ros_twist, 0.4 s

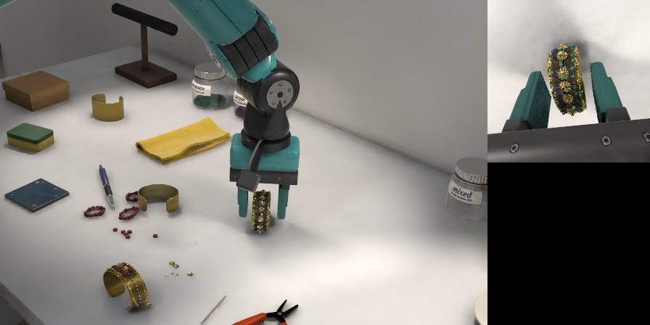R 702 -274 32, 0 0 -100, -68 74 0, 44. Camera 41 -900 583, 62 63 -47, 72 -69 3

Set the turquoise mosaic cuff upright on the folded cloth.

twist: {linear: {x: 0.000, y: 0.000, z: 0.000}, angular: {x: 0.00, y: 0.00, z: 0.00}}
gripper: {position: 0.038}
